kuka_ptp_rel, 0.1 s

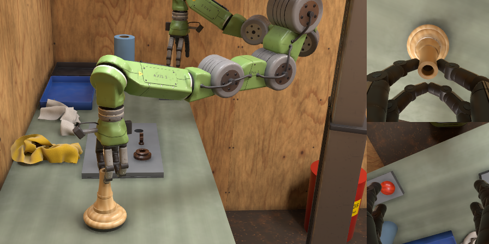R joints 4 -12 96 34 107 163 13, 504 -225 217, 0 0 -100, 0 100 0, 126, tips 18 -74 147, 18 74 147, -18 74 147, -18 -74 147. L joints 45 20 58 26 47 -131 130, 461 577 133, 0 0 -100, 61 -80 0, 20, tips 19 18 146, 18 -18 147, -18 -5 142, -18 6 142. Torso joints 759. Base. Camera 47 1624 735, 21 -90 -38, -97 -24 4

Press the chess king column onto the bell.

L: GRIP(5.4)
